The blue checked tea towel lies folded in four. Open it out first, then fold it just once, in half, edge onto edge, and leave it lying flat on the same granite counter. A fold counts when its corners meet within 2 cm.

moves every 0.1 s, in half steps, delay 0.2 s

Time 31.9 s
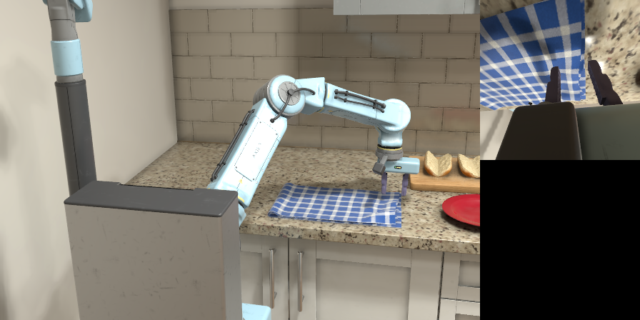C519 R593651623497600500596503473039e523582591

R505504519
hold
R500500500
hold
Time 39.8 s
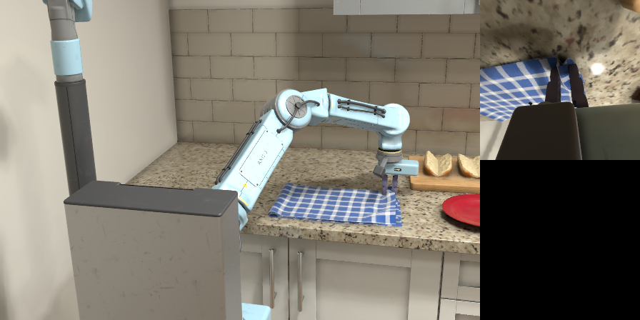C519 R596657632499600501596502473013e526590596

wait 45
R499502502
hold
hold
R499500502
R496490502
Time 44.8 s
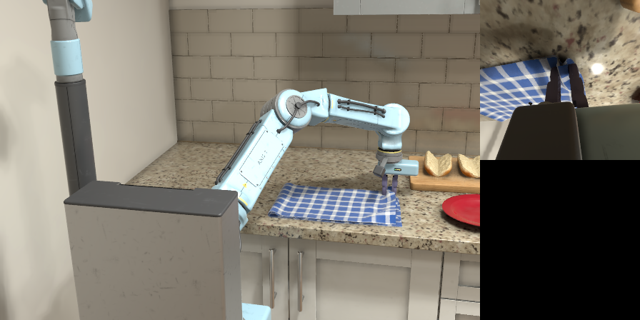C519 R596657632499600501596502473013e526590596

R493480502
R493472502
R493470502
R492470504
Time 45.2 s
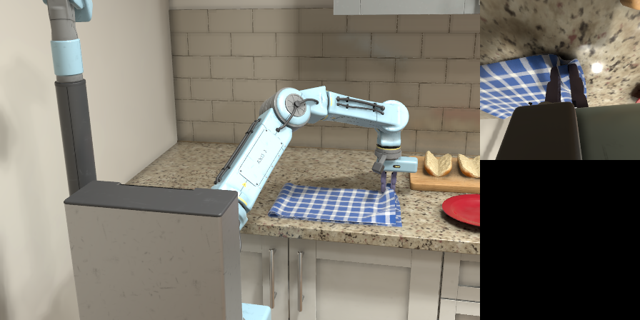C519 R595654632498600501596502473013e525589595

R493470502
R493472502
R494476501
R496484502
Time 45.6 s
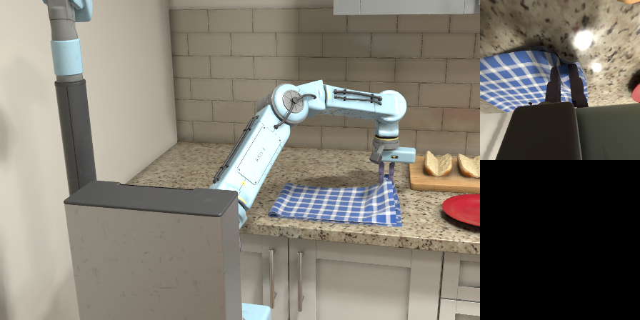C519 R593647633498600501596502473013e524586594

hold
R500500500
hold
hold
hold
